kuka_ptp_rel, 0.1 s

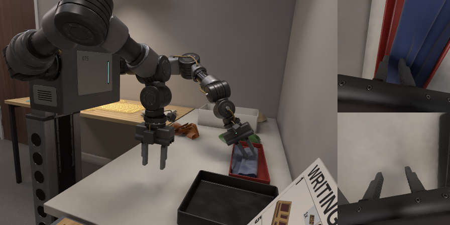R joints 110 21 -124 110 -59 9 86, 493 -177 854, 0 0 -100, 100 0 0, 50. L joints 94 8 -124 62 -43 -12 61, 769 144 818, 59 0 -81, -81 -6 -59, 23. Torso joints 655. Base. Camera 765 -765 1161, -36 91 -22, 93 38 5

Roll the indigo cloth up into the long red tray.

R: PTP_REL {A1 0.07, A2 0.07, A3 0.04, A4 0.25, A5 -0.01, A6 -0.10, A7 0.16}
L: PTP_REL {A1 0.43, A2 0.13, A3 0.23, A4 0.58, A5 -0.41, A6 -0.15, A7 0.23}
L: GRIP(23.1)
